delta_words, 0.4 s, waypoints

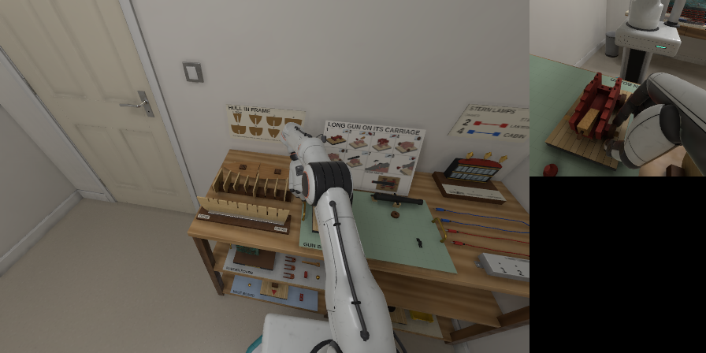R 227 700 586, 46 88 -7, -17 1 -99, 13, tips 21 43 176, 22 91 178, 9 63 94, -14 59 84, -31 58 76. Base. Camera 1538, 0 70 72, 100 0 0

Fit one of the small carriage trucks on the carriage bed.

R right 0 open 4t500498500i500502500m500500500r500500500l501500500 B500500500
